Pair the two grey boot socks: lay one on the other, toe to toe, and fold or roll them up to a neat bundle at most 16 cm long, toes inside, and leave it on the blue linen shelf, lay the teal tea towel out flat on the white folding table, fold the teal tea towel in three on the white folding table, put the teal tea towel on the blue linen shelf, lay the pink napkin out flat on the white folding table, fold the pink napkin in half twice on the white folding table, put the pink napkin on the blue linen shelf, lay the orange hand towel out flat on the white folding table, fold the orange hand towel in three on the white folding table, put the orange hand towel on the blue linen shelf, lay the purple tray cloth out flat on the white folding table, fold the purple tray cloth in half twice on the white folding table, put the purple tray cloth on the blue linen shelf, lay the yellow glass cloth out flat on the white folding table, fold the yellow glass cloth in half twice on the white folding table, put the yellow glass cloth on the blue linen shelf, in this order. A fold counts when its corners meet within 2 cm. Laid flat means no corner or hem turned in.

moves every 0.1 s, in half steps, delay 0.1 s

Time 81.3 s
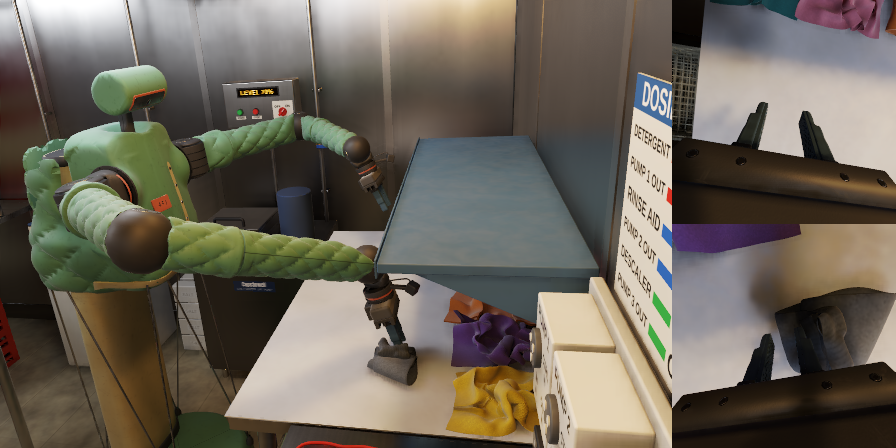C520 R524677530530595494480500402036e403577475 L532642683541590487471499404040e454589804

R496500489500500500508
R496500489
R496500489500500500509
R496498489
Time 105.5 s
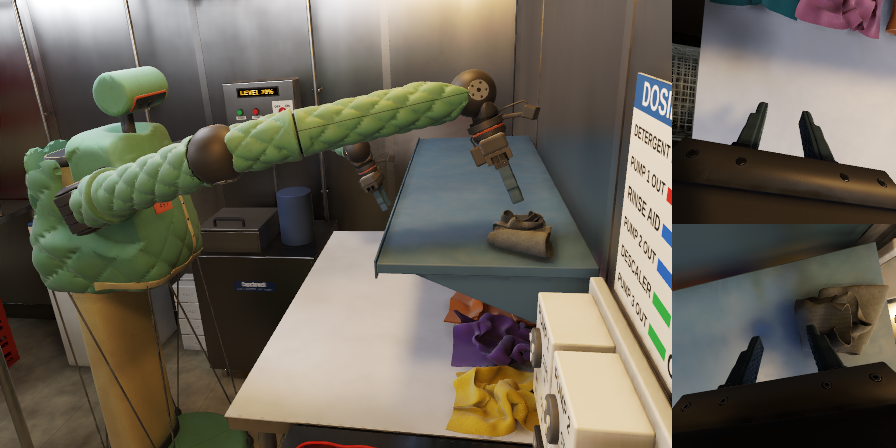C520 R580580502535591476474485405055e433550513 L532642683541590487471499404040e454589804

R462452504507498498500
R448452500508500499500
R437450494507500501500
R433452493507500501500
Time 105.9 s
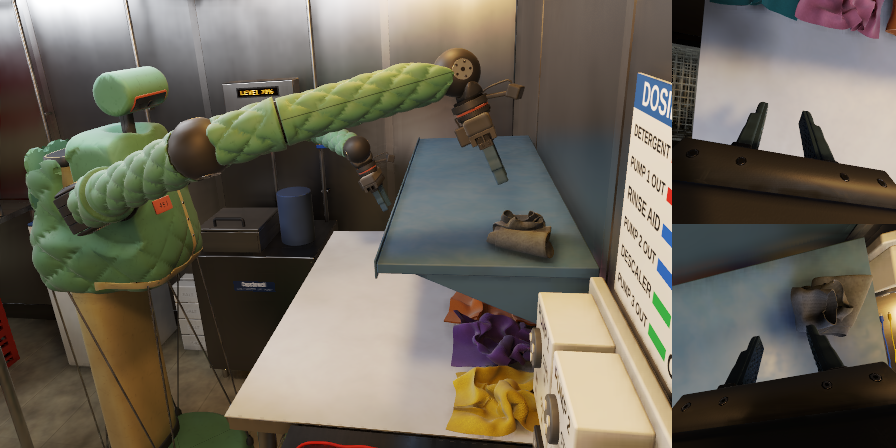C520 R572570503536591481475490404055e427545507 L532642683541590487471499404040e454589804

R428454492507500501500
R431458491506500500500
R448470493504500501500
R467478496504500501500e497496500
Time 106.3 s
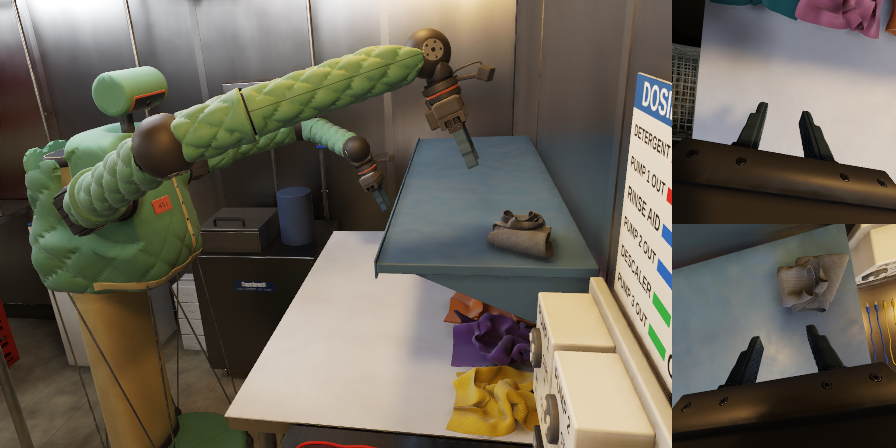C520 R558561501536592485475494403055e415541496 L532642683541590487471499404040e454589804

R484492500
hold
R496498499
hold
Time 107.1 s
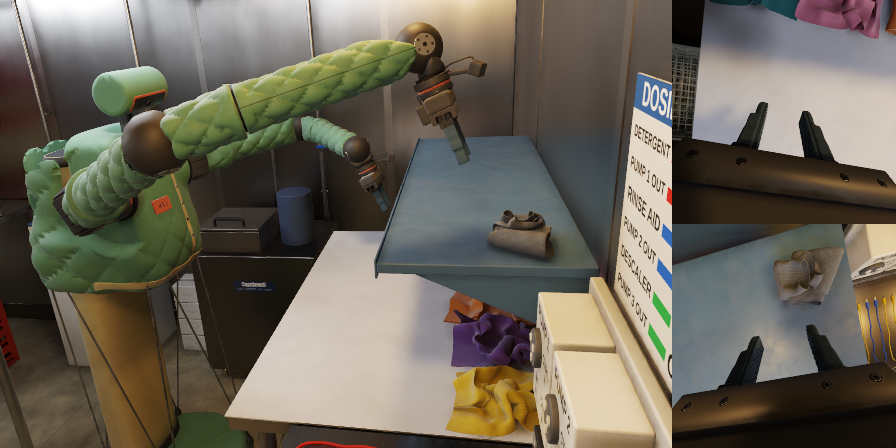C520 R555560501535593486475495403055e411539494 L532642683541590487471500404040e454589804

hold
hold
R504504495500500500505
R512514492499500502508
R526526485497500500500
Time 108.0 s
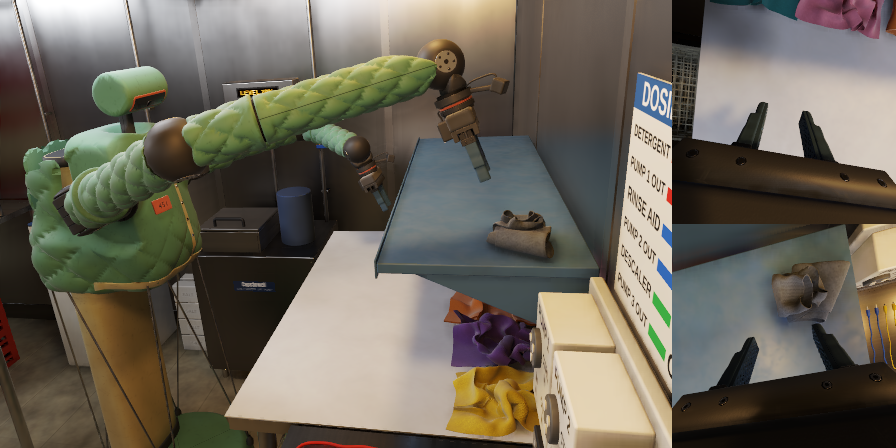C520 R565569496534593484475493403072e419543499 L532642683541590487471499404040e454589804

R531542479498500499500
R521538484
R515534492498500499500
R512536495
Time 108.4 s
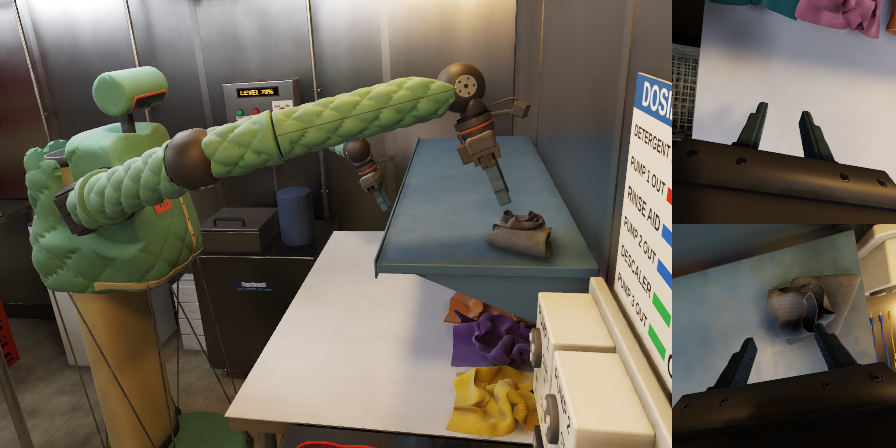C520 R572579492534593484475492403072e425549503 L532642683541590487471500404040e454589804

R511536496
R510534495
R507528495
R504518495501500498500
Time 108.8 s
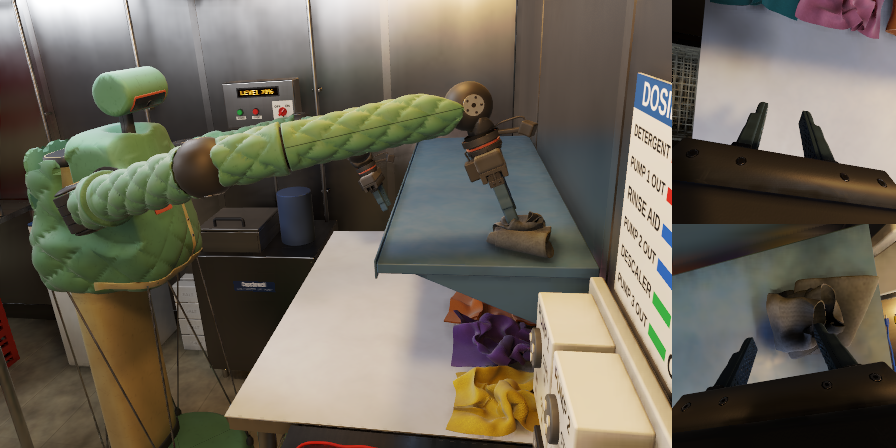C520 R575587492534592483475492403072e428554504 L532642683541590487471499404040e454589804

R501510496
hold
hold
hold
hold
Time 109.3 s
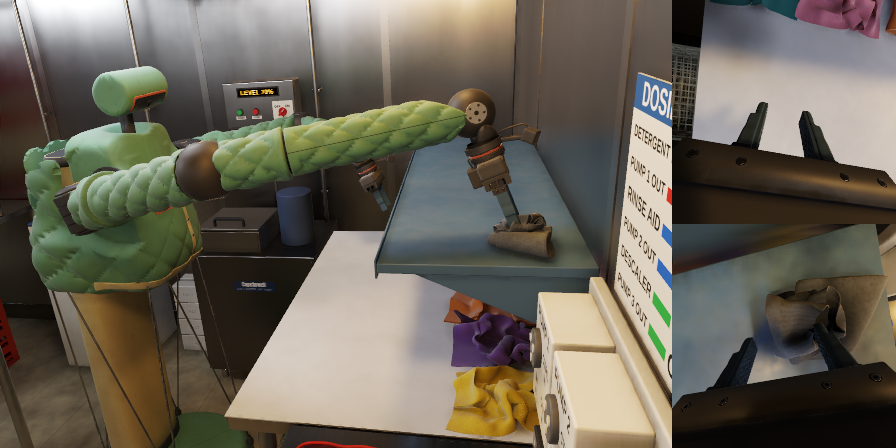C520 R576589491535592484475492403072e429555504 L532642683541590487471499404040e454589804

hold
hold
R496500499
hold
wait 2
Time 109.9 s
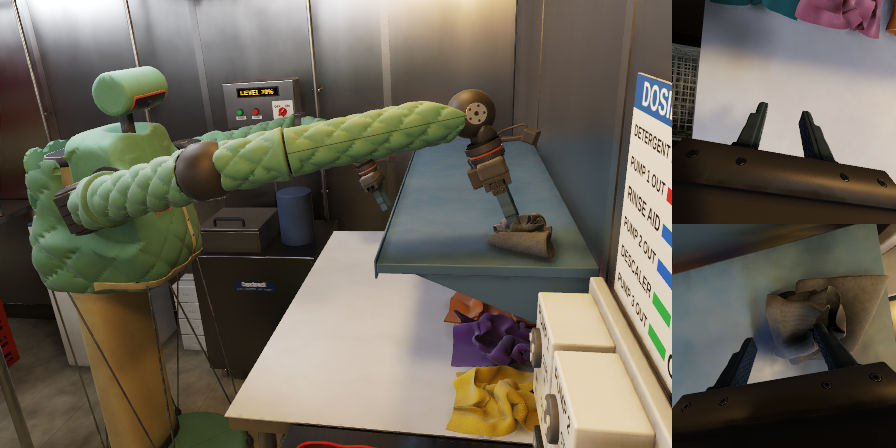C520 R576590491535592484475492403072e429556504 L532642683541590487471499404040e454589804

R497498500
R497500500
hold
R497500497
hold
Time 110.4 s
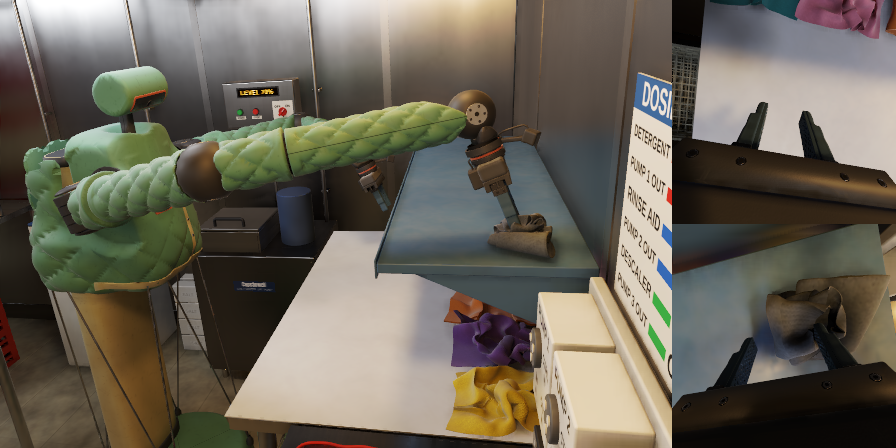C520 R576590491535592484475492403072e429556505 L532642683541590487471499404040e454589804

R496500499
R496500499
R497500497
hold
R496500499
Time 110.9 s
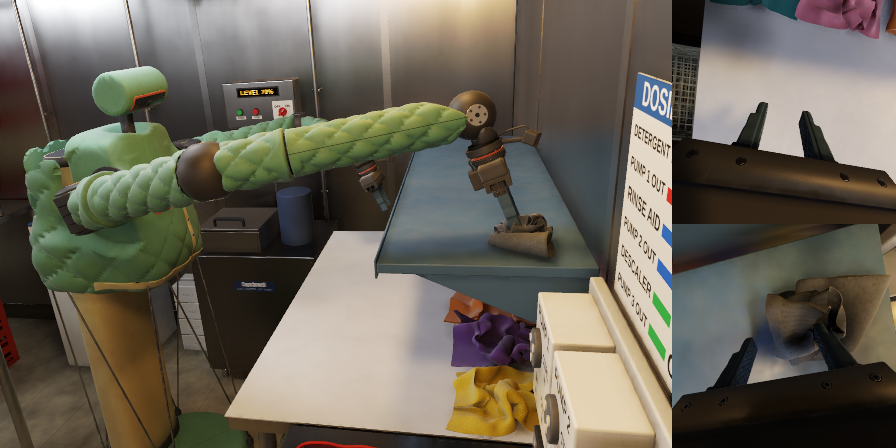C520 R577590491535592484475492403072e430556505 L532642683541590487471499404040e454589804

R496502499
hold
R495500496500500500493
R495498493
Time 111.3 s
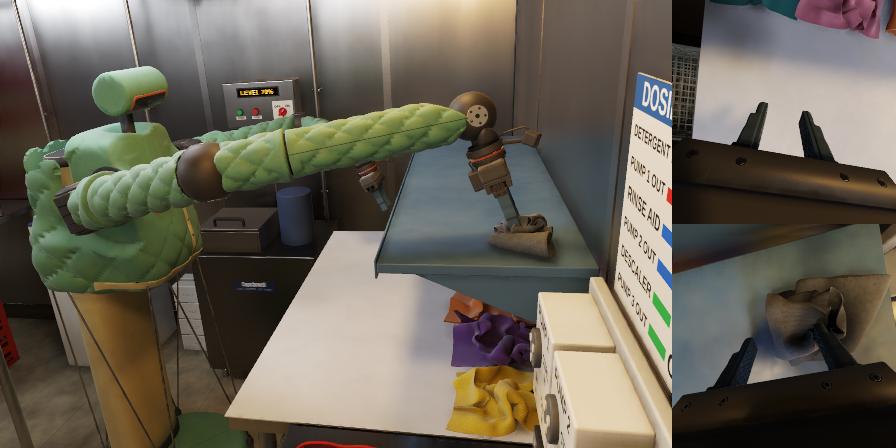C520 R577591491535592484475492403072e430556505 L532642683541590487471499404040e454589804

R495498490500500500486
R495500490
R494500492499500502493
R492498491497502500500
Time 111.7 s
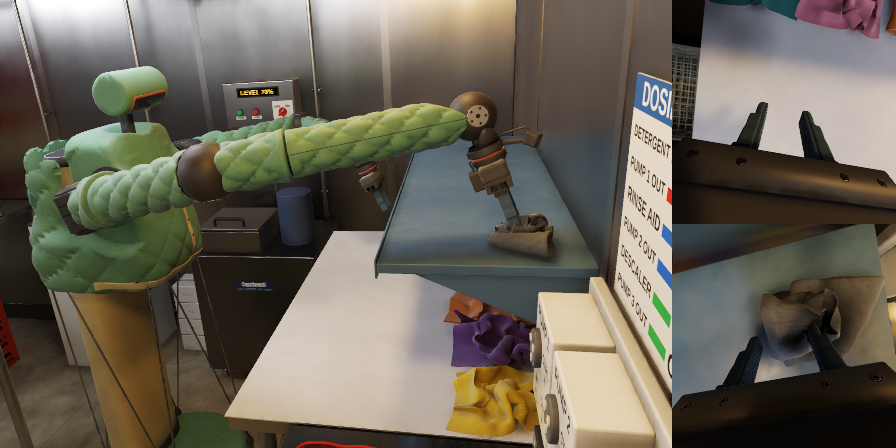C520 R577591490534592483475491403058e430556505 L532642683541590487471499404040e454589804

R494498492497502500490
R493500489497502500490
R495500490497502500494
R493500489497502500500
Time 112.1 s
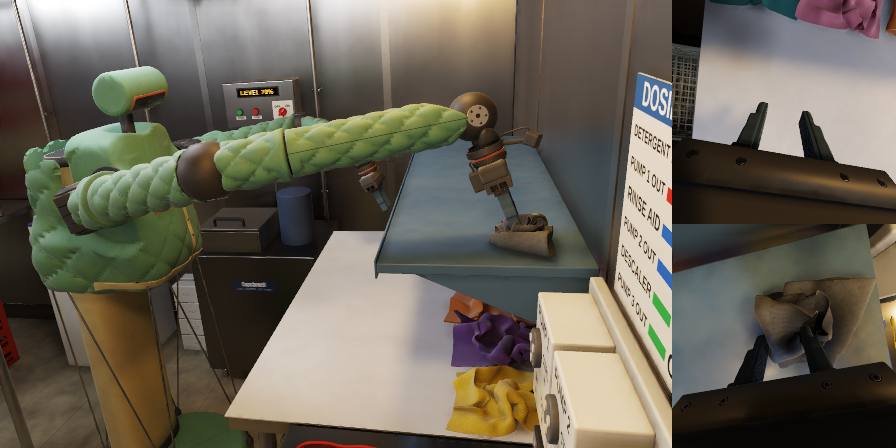C520 R576591488534592480474489404041e430556505 L532642683541590487471499404040e454589804

R495500490496502502494
R493500489494502500500
hold
hold
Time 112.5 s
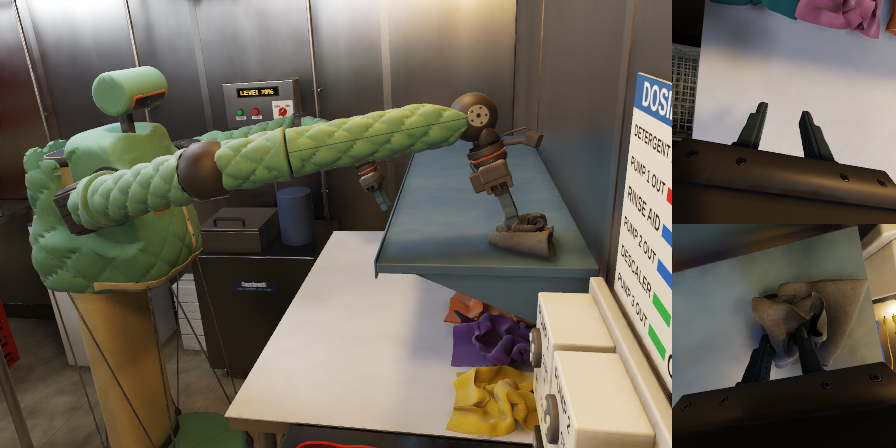C520 R576591487533592477473485405029e430555505 L532642683541590487471499404040e454589804

R495500496
hold
R497500497500502500505
hold
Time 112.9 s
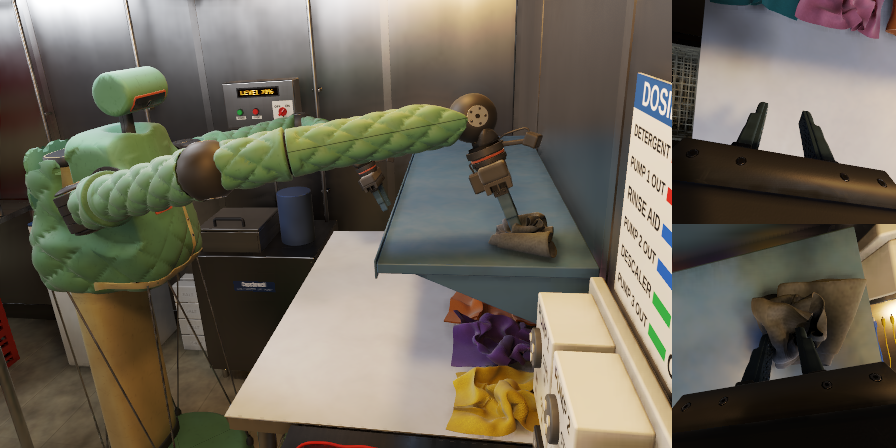C520 R576591486533591476473485405029e430555505 L532642683541590487471499404040e454589804

R496500499500500500500
hold
R495498496500500500505
R495498496500500500505
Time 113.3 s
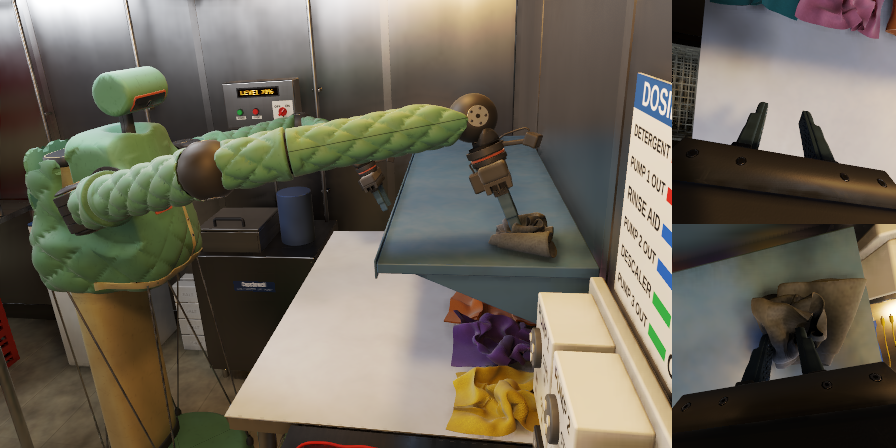C520 R576591486533591476473484405029e430555505 L532642683541590487471499404040e454589804

R494500498500500500495
hold
R496498499
hold
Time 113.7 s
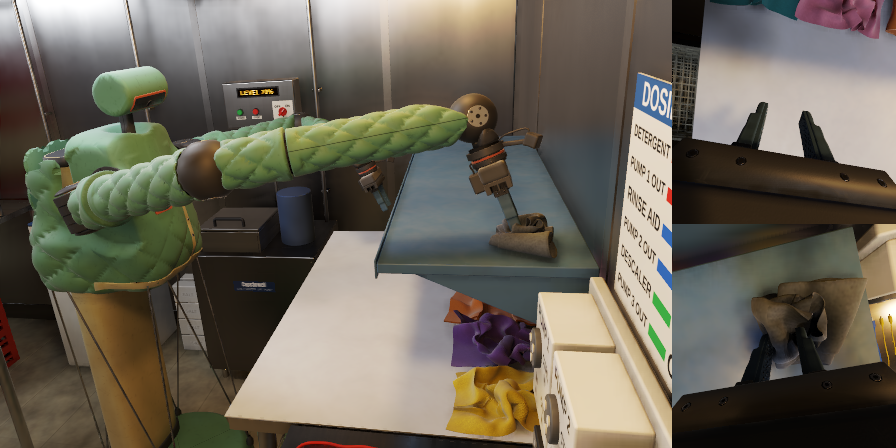C520 R576591486532591475473484405030e430555505 L532642683541590487471499404040e454589804

hold
R494498500500500500504
hold
R497496500503500500510
R497492500
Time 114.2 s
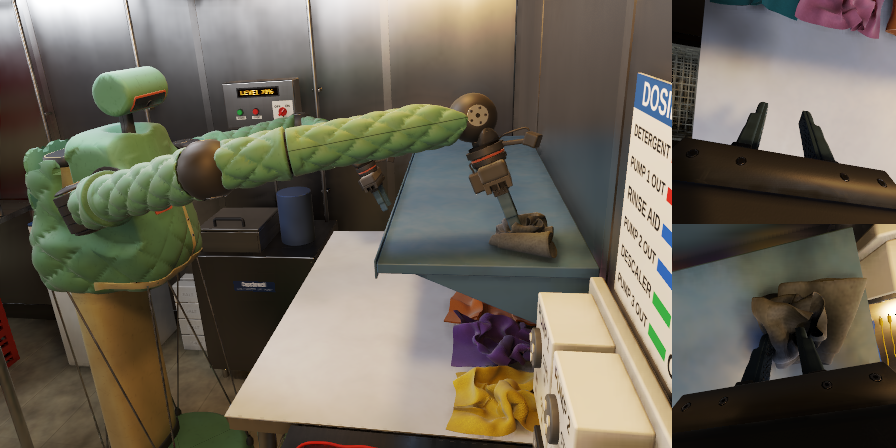C520 R576591486532591475473484405034e430555505 L532642683541590487471499404040e454589804

R496488502503500500503
R495486503
R493482505501500498500
R492474503501500498500
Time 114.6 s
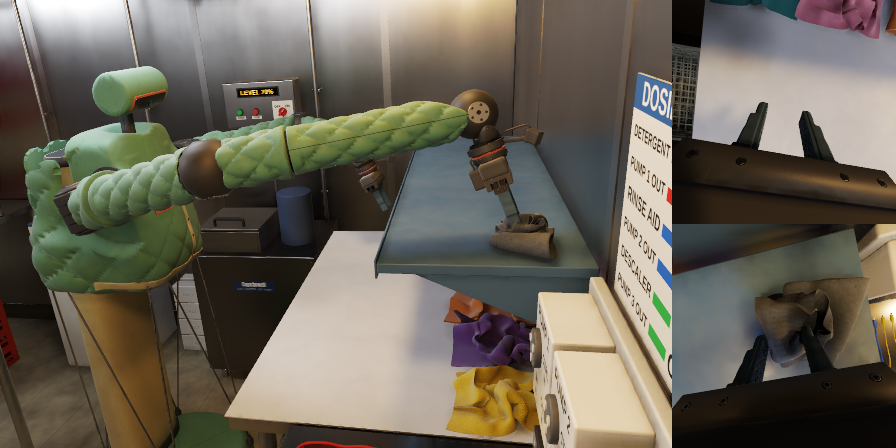C520 R576589487532592477473485405043e430555506 L532642683541590487471499404040e454589804

R490464502503500500503
R486456504504498498500
R482450506504498498500
R476452503
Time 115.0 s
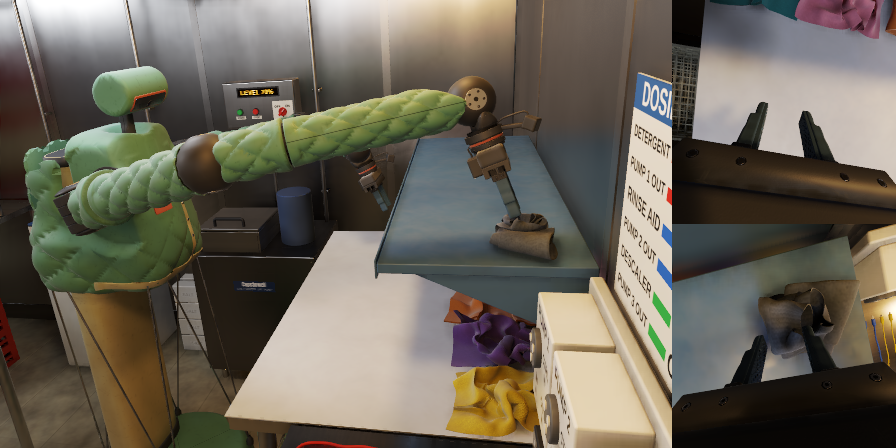C520 R575582488533592479473487404046e429552506 L532642683541590487471499404040e454589804

R472452505506498500505
R464452506507498501500
R455452509507500501503
R448454511506500502500
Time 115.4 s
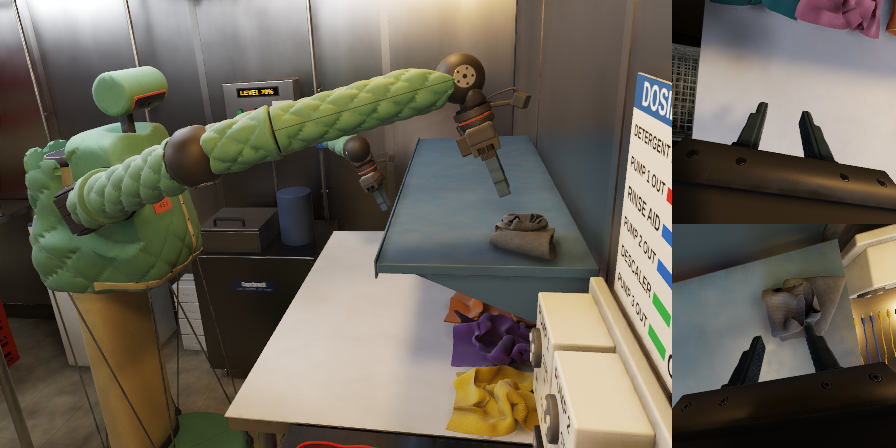C520 R569572489533593482474491404051e425547503 L532642683541590487471499404040e454589804

R447458513506500502500
R457468508506500502500
R471478504
R486492501504500501500
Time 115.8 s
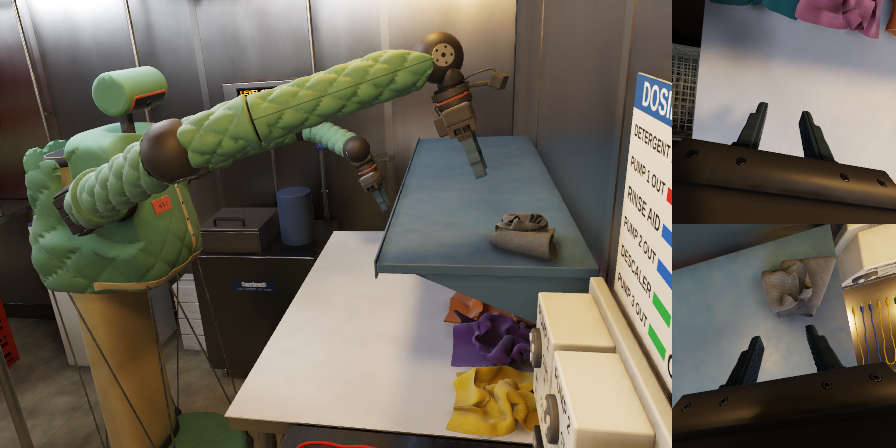C520 R560564492532594486474494403054e417543497 L532642683541590487471499404040e454589804

R494498500502500501504
hold
hold
hold
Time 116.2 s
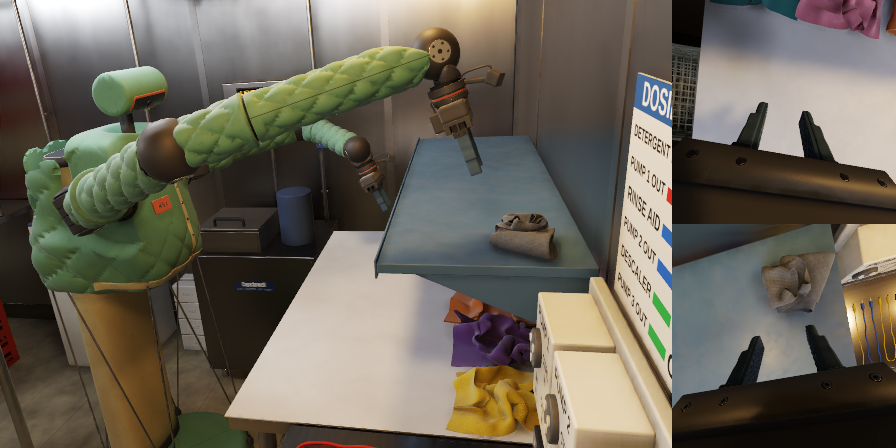C520 R558563492531594487475495403057e416543497 L532642683541590487471499404040e454589804

hold
hold
hold
R496498499501500498503
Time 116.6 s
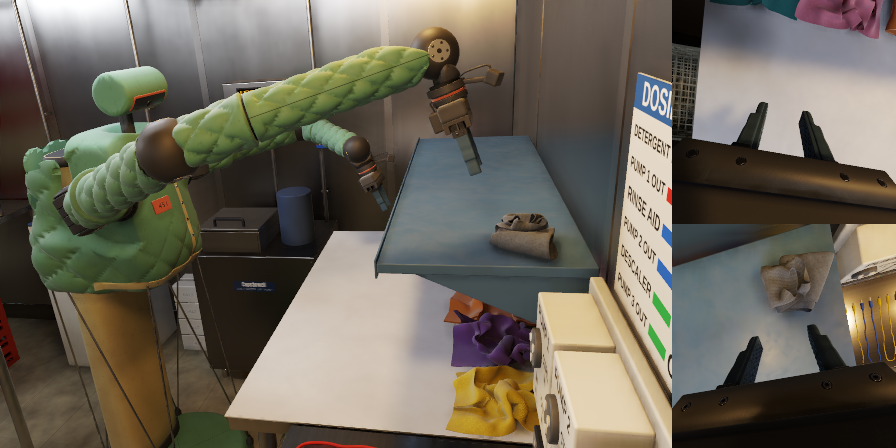C520 R558563492532594487474495403058e416543496 L532642683541590487471500404040e454589804

R496498499
hold
R492498501500500500495 L497496500
R484498507 L499498502
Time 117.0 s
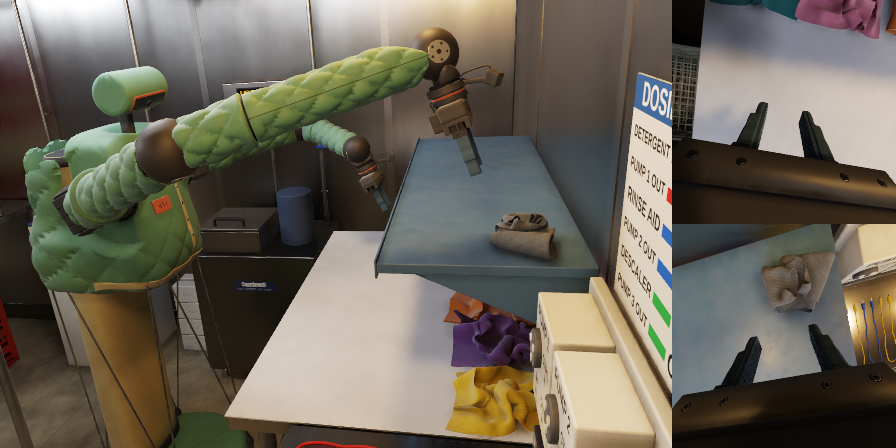C520 R558563492532594487474496403061e416543496 L532642683541590487471499404040e454589804

R471496515500498500494 L502498501
R455494525 L505498504
R443494536501498498500e473498477 L506498505498500499500
R433496545 L508502509
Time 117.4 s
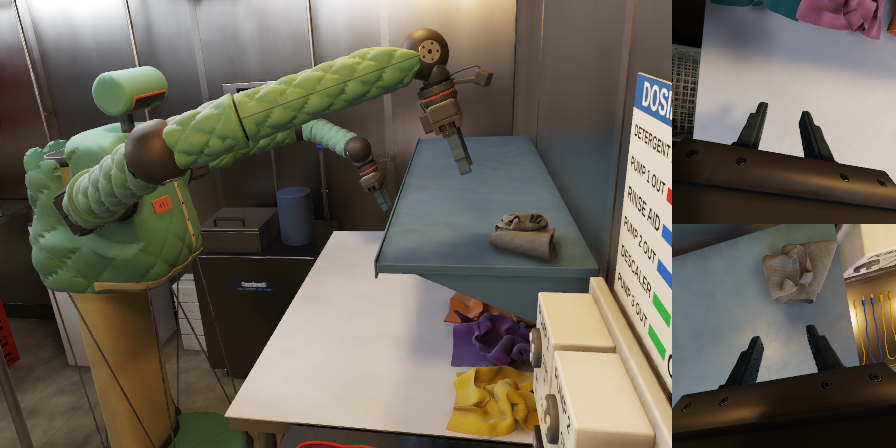C520 R553563496532594487475495403055e411542492 L533643683541590487471499404040e454589804

R426498556504498498500 L509504511500500497503
R423500563504498498503 L514504512500500497500
R420500566503496500497e463500476 L514504512497500497500
R422496567503496500500 L514506514497500497496
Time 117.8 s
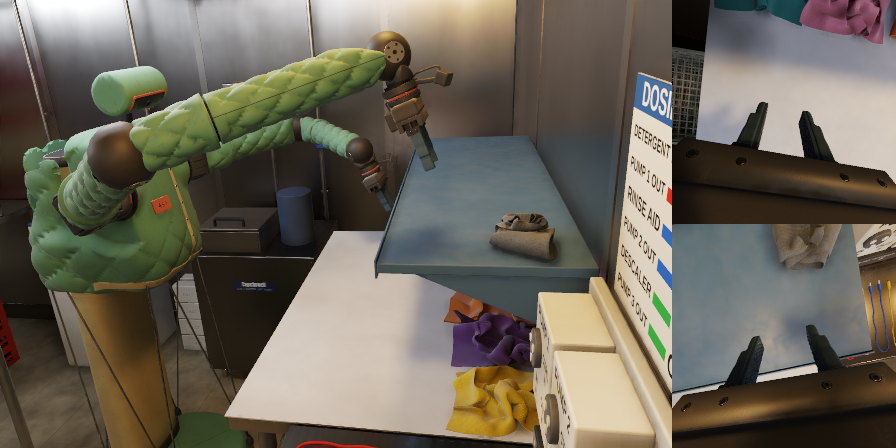C520 R538563507534593489476497403055e398541483 L535644686542590486471499404043e453590805

R424492567504498498495 L514506514
R429494565504498498500 L515502513500502497500
R436498563503496500500e484498491 L515502513
R444500563503496500500 L515502513498500499500
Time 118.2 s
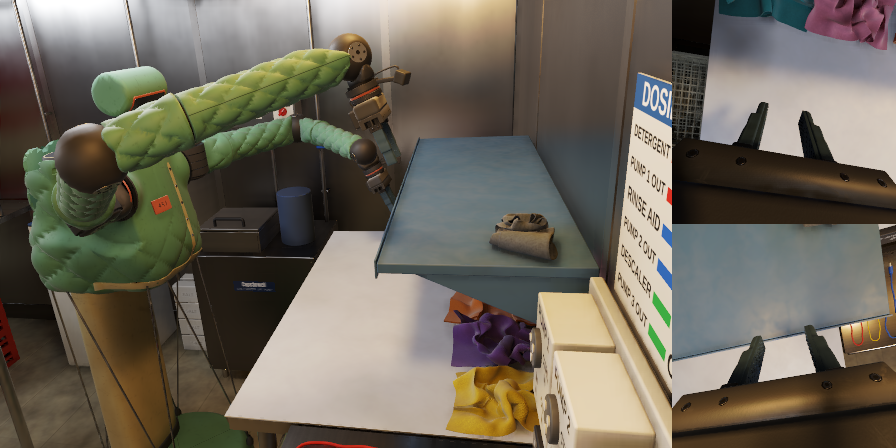C520 R522563522536593491478499402051e388540477 L539646689543589485470498405039e451591807

R450502565501496498500 L514504512497500497500
R457510563503496497503 L511506512
R461518561 L509504511500500497500
R464526564503496497495e509502505 L509502511
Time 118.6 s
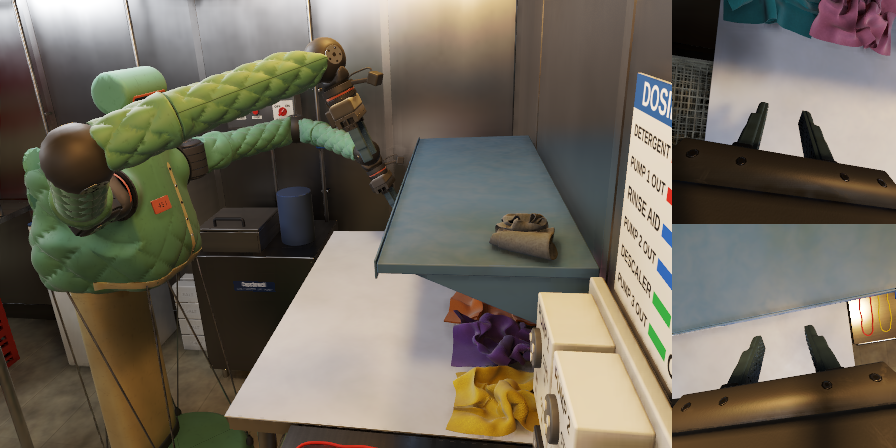C520 R512564536538592493481500402054e384540475 L543647692544588483470497405039e450592808

R465532572503496497494 L511502512498500499500
R468538578503496497500 L511502512497500497500
R474542580503496497500 L512502510497500497503
R477546580501496496500e532504514 L513504509
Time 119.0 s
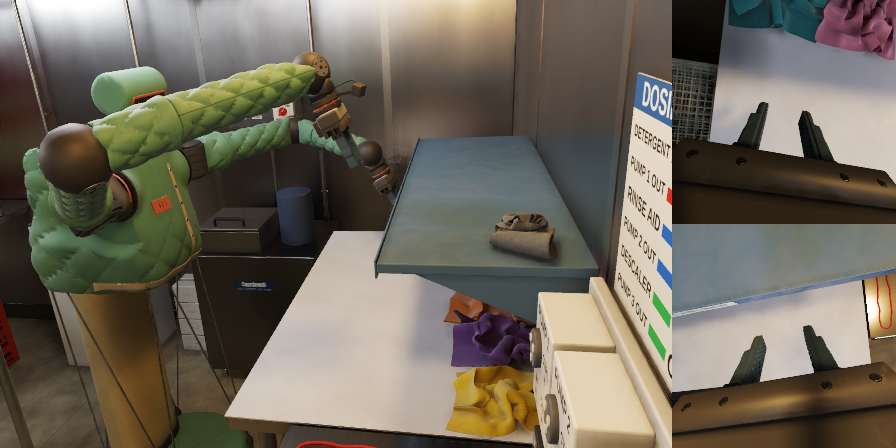C520 R505571552540592495484501401048e385540476 L545648695546587482470496405039e448593809

R479548577501496496500 L512502510500502497496
R476548577501494496500 L509500511
R479552574503494497503 L509500511498500499500
R489554572504496495500e547510522 L509502511498500499500
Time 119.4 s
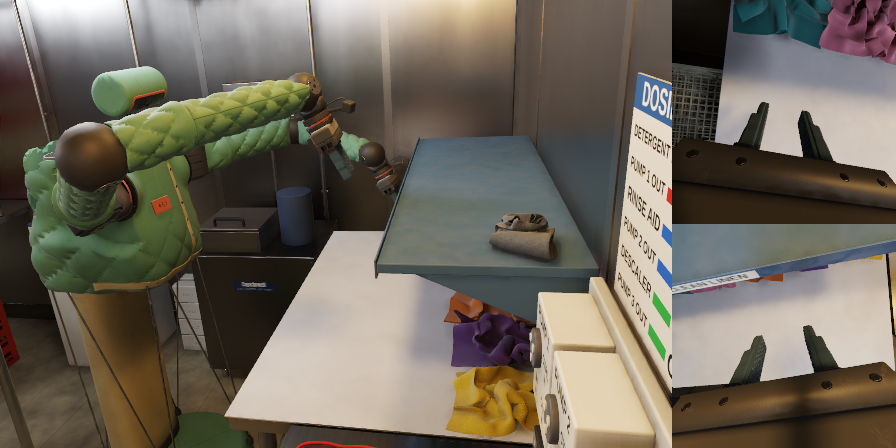C520 R501582569543590496487502401048e390540478 L549650697547586481469496405038e447594809

R498556570502496494497 L511504512
R503550568501496496500 L512504513500500497500
R507550566501496496500 L514504512497500497500
R513550569501496496500e561514539 L511502512497500497500
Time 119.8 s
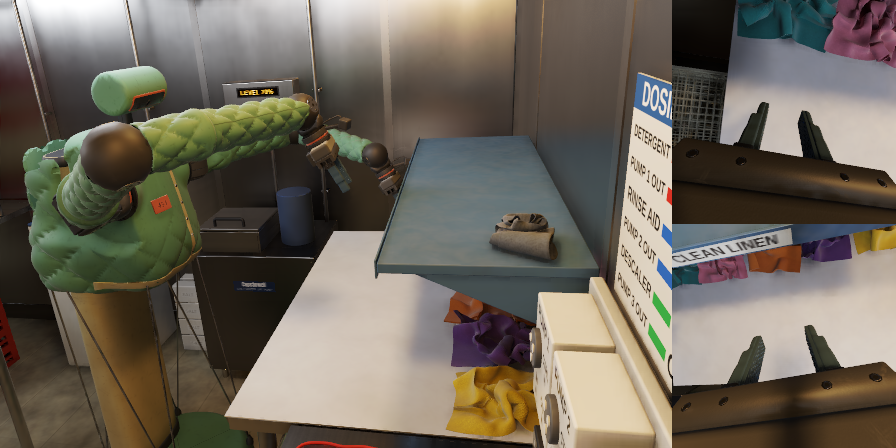C520 R500594585546589499490504401045e399542483 L552651700547586480469496405038e447594810

R516546564503496497500 L511502512e507500495
R516548564503496497500 L511500512500502497500
R516552564502496494500 L512500510
R518560565502494494503 L512504510498500499500
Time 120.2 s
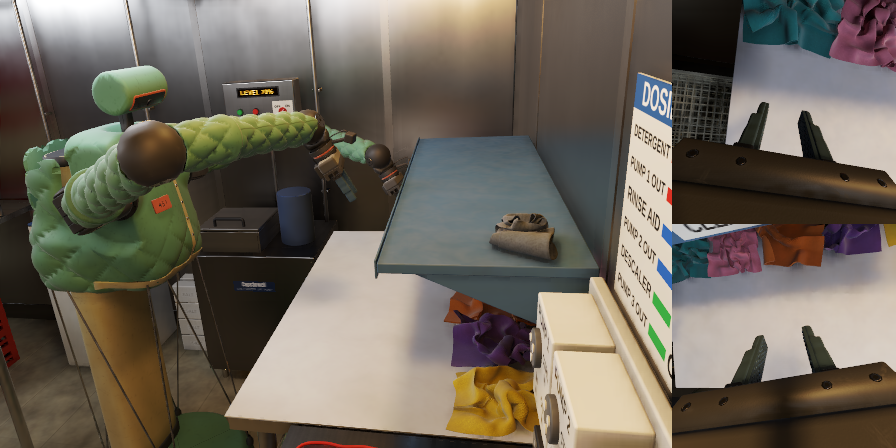C520 R504606600548588501493505400045e411543491 L555653703549585479468495405038e446594811

R521560565501496496500 L513502509497500497500
R522558564501496496495 L515504510
R521556565502496494494e561532555 L514506512500500497500
R521556565502496494500 L512504513498500496500
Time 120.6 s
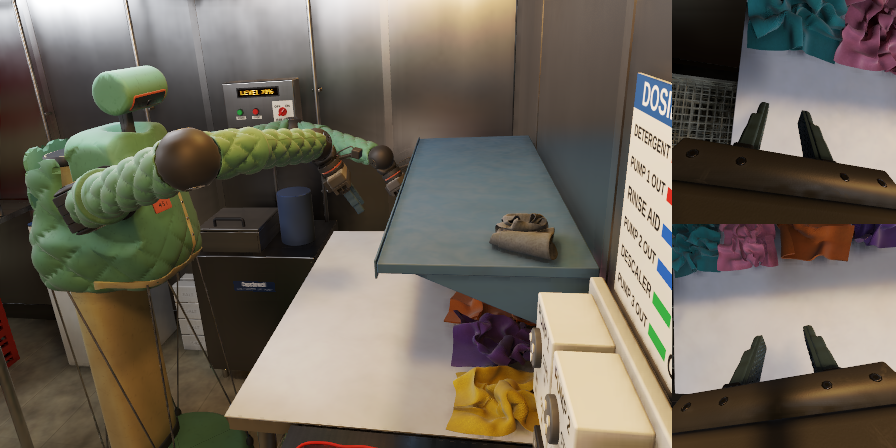C520 R509619614551586503496506400048e424549501 L558654706549584478468494406038e446595811

R521552562502496494495 L511502515
R520552559503496497500 L511500512498502499500
R524548558503496497500 L511500509498502499503
R524544558501496496500 L511500509
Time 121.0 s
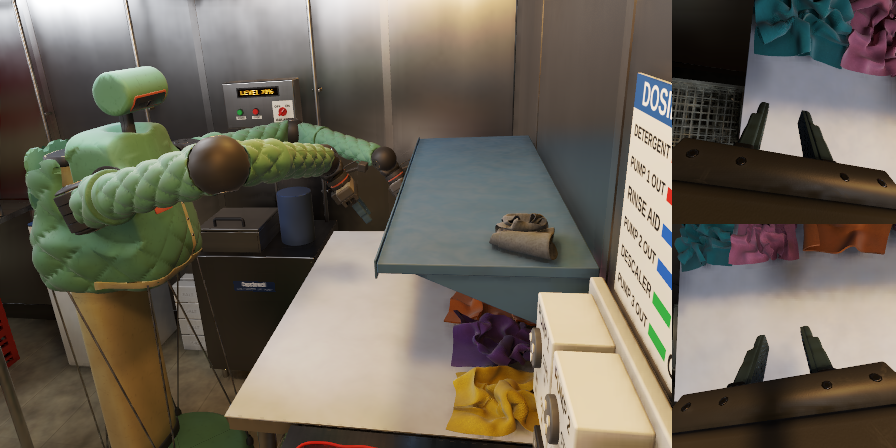C520 R515632629553584506499508400041e435556512 L562656709551583476467493406038e445596811

R527542557502498494500 L511500509500500497500
R530538552502498494503 L511502509500500497496
R539536549502498494497e542536559 L509502508498500499500
R552534550501498496500 L509500508498500499500
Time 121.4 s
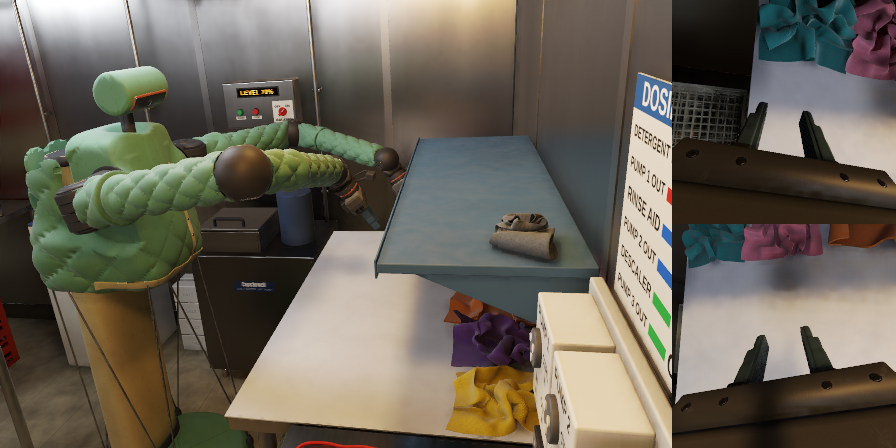C520 R521642641556583508501509400041e444563523 L565657711552582476467493406041e445596812

R565532550501496496500 L508502509
R572536548502496494500 L508502509498500499500e512498492
R573534544502498494500 L509502508
R573530544502498494500 L509496508500502497500
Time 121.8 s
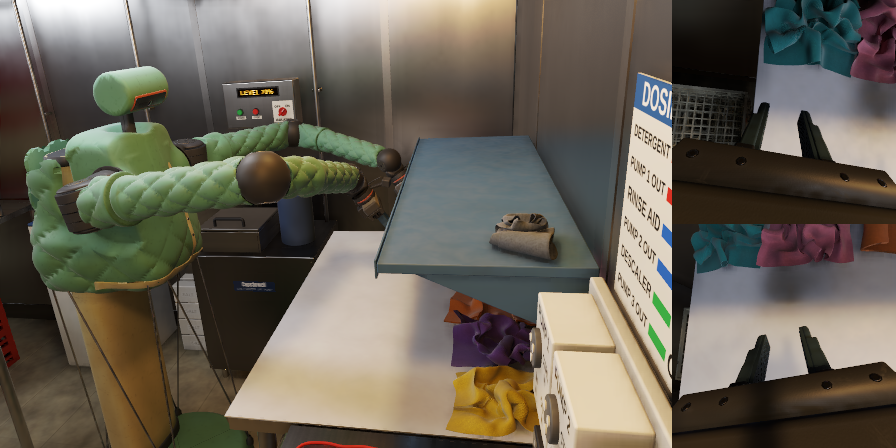C520 R535650652558581510504509401038e452570535 L567659714552582475467492406037e445596812

R568524537 L506498505500502497500
R562520529501498496503 L503498505
R550514522501498496500 L503498503498500499500
R534506513 L502496501
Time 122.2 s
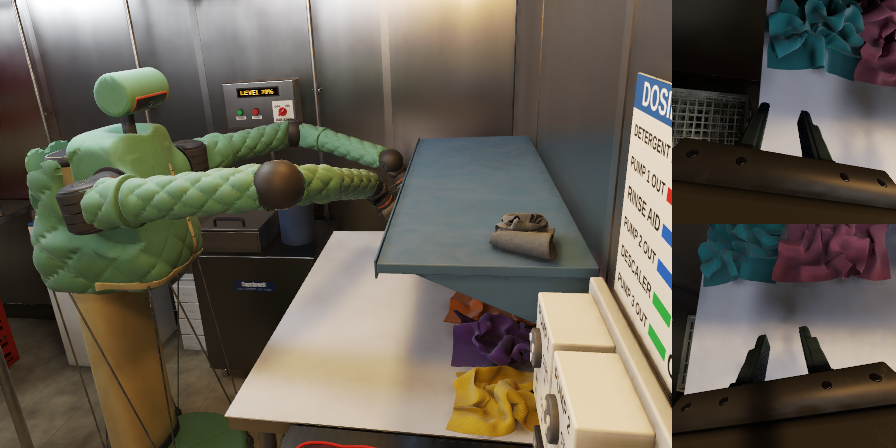C520 R551657661560579511505510401038e457578548 L570659715553581474466492406037e445596812

R516500506501500498495
R504498501 L497494500
hold
hold
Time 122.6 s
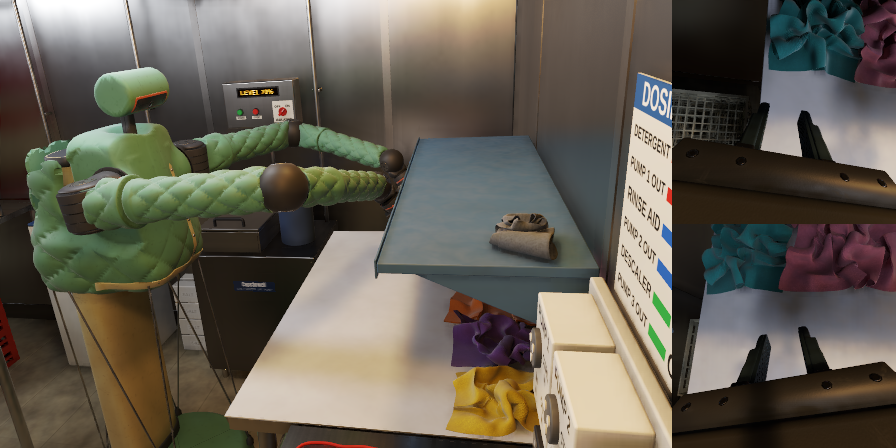C520 R556658663561579512506511401036e459580551 L570659716553580473466492406037e444596812

hold
R498496499
hold
hold
L497496497
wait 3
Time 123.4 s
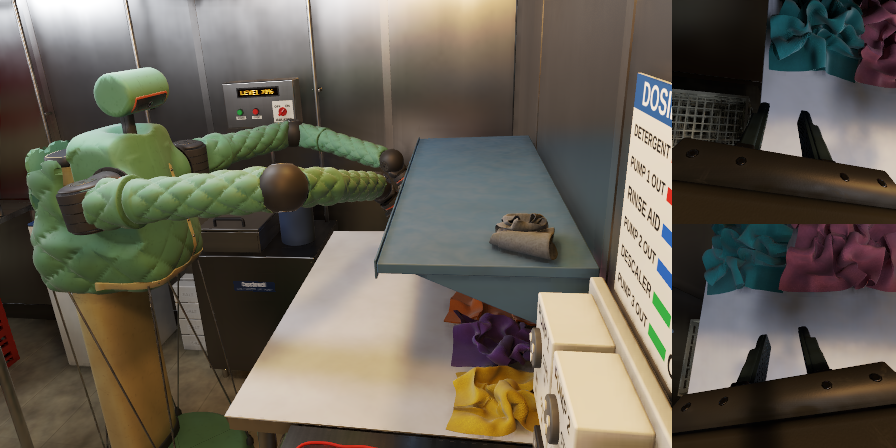C520 R556658663561578512506511401036e459580551 L570659716553580473466492406037e444596812

hold
R497496497
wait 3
L507502495503498500503
L521510491504494501500
R498496499 L537522484506492505500
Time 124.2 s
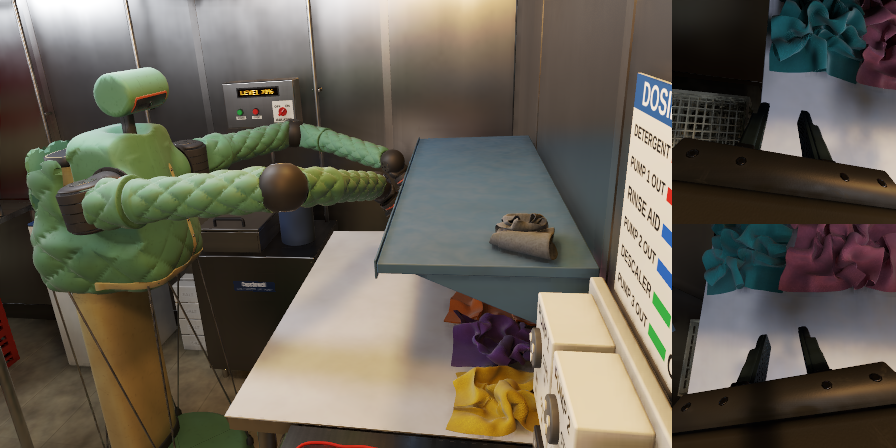C520 R556658663561578512506511401036e459580551 L572660715553581475467493406038e445596811

L551530480509490505494
L559534474510488506500
L560534475510488506500
L552528479509492505500e563510433
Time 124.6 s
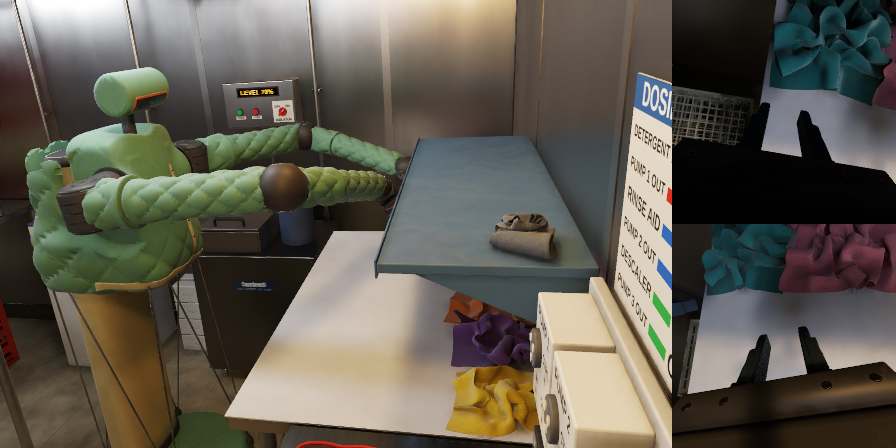C520 R556658663561579512506511401036e459580551 L584668711551585484474497403034e457598801

L543526484506494505500
L530522489
L522522493503498503500
L518518494502500504500
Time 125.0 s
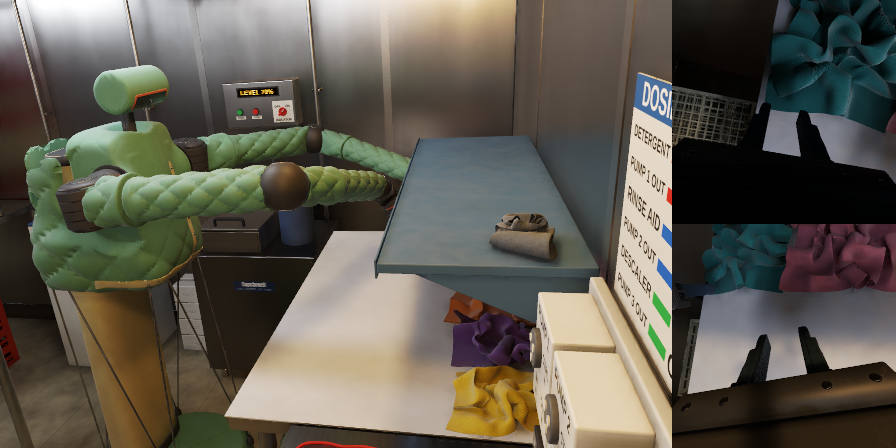C520 R556658663561579512506511401036e459579552 L593674708548587489478500402034e466599791

L515518495
L511514493
L507506495502500501500
L501500498
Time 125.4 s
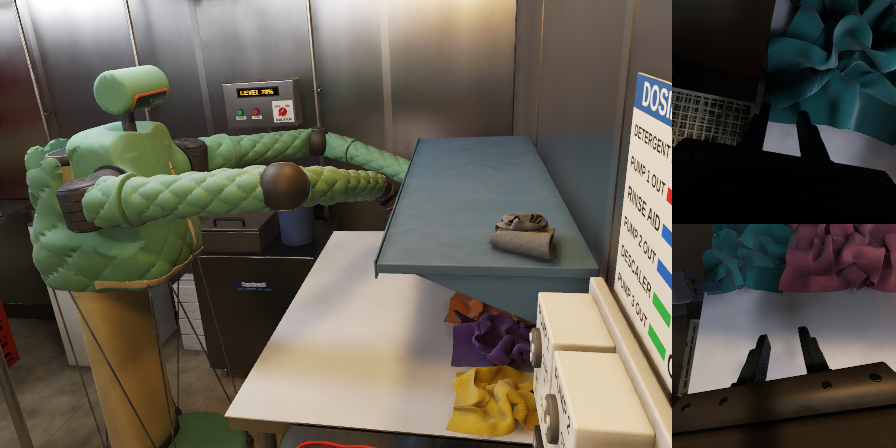C520 R556658663561579512506511401036e459579551 L597679707546588489478500403034e470601787

hold
hold
hold
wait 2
L497498497
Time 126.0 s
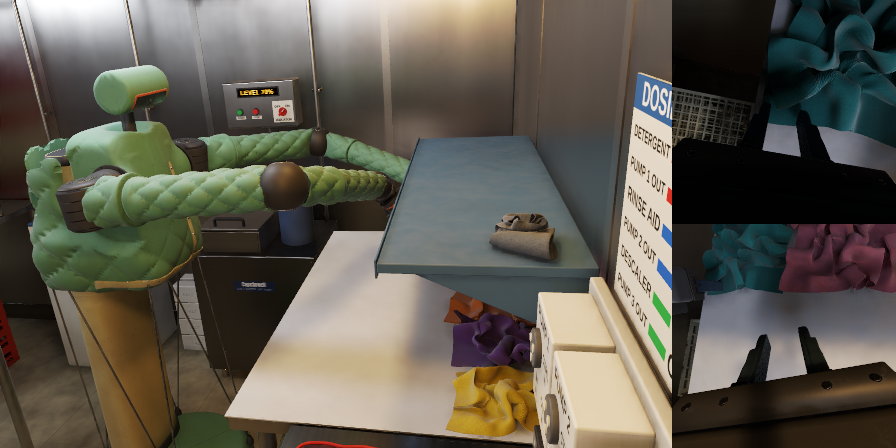C520 R556658663561578512506511401036e459579551 L597679707546588490478500403034e470602786

L498498499
L500498497
L500500497
hold
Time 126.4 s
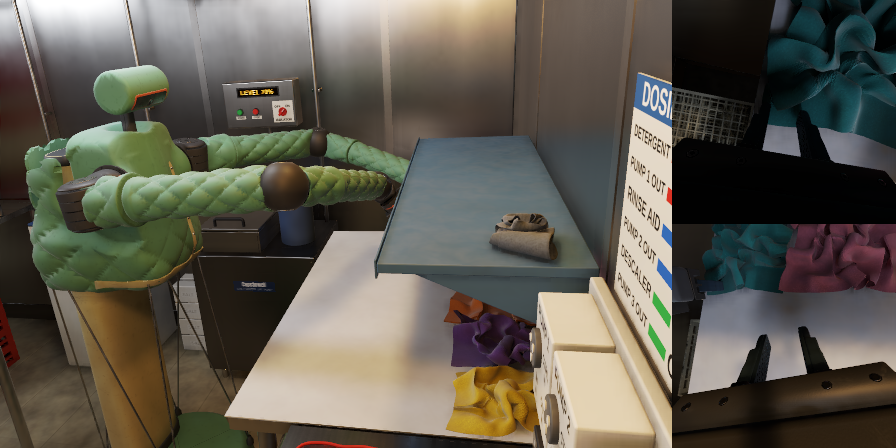C520 R556658663561578512506511401036e459579551 L597680707546588490478500403034e471602786

L498500499
L498500499
L500500497
L500500497
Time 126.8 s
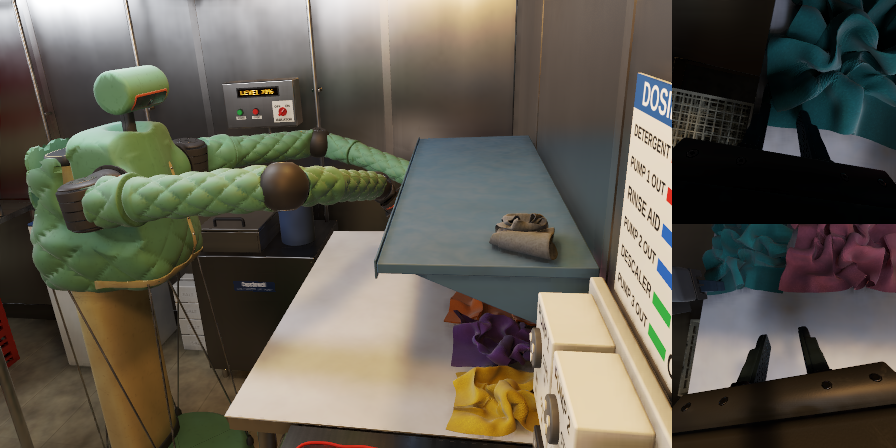C520 R556658663561578512506511401036e459579551 L598680707546588490478500402034e471602785

L498500499500500500490
L497502497500500500490
L497502497500500500490
L497502497500500500504
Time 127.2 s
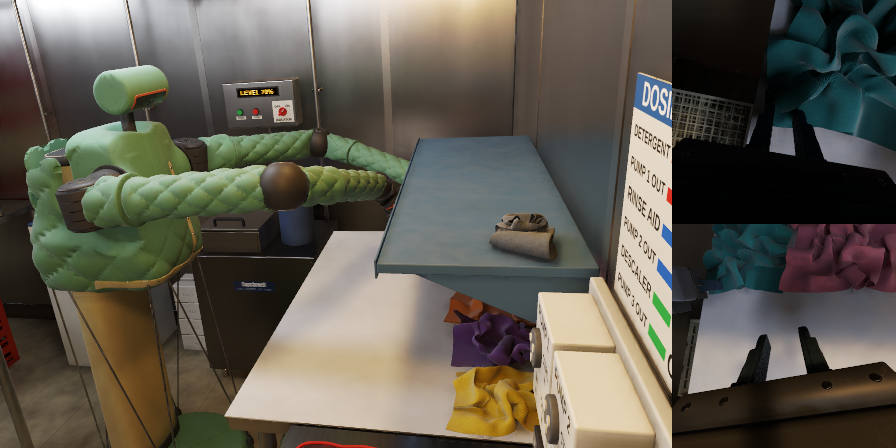C520 R556658663561578512506511401036e459579551 L598680707546588489478500402024e471602785

L497502500500500500497
hold
hold
L497502497
L497502497500500500494
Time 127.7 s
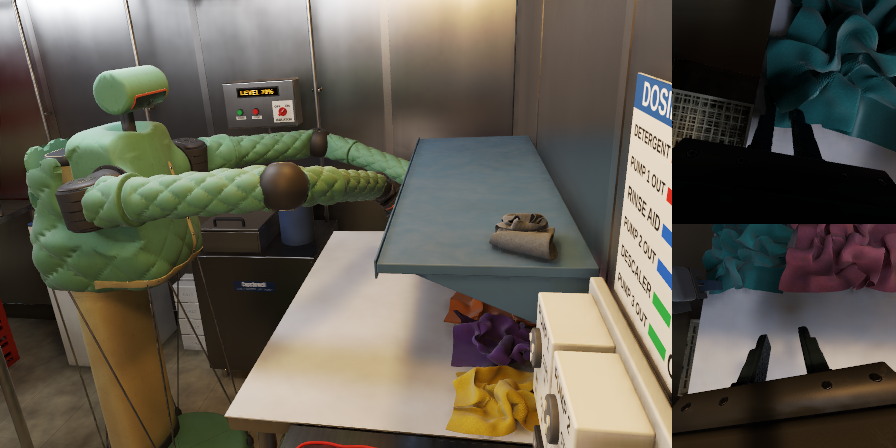C520 R556658663561578512506511401036e459579552 L598680707546588489478500402021e471603785

hold
L496502499502500501494
hold
L497502497500500500497
